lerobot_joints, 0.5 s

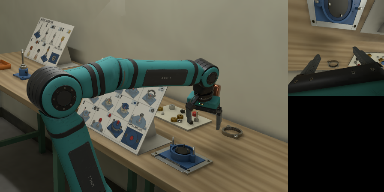R joints 66 -24 121 9 67 -29, 261 -363 119, 25 -19 -95, 63 78 1, 104. Base. Camera -1027 165 696, 92 -21 -33, -20 -98 5
{"j1.pos": 65.6, "j2.pos": -23.9, "j3.pos": 120.8, "j4.pos": 9.3, "j5.pos": 67.0, "j6.pos": -29.2, "grip.pos": 94, "forward.pos": 0.0, "left.pos": 0.0, "turn_left.pos": 0.0}

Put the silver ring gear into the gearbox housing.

{"j1.pos": 60.7, "j2.pos": -10.0, "j3.pos": 111.2, "j4.pos": 3.7, "j5.pos": 62.2, "j6.pos": -11.5, "grip.pos": 94, "forward.pos": 0.0, "left.pos": -0.2, "turn_left.pos": 0.0}
